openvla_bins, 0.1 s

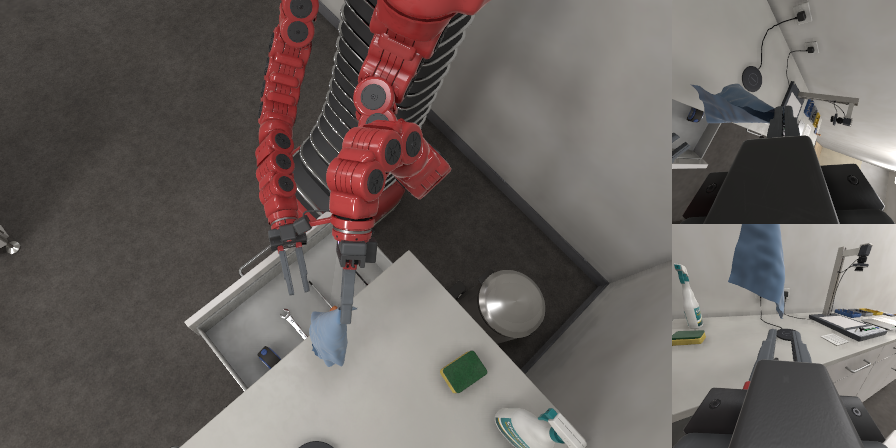R -81 138 1063, 23 92 -32, -97 19 -16, 22. L 16 154 828, -7 97 24, 9 24 -97, 2. Camera 1395, 9 -35 -93

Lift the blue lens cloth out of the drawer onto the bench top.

122 129 126 128 129 131 88 120 126 128 127 130 132 0
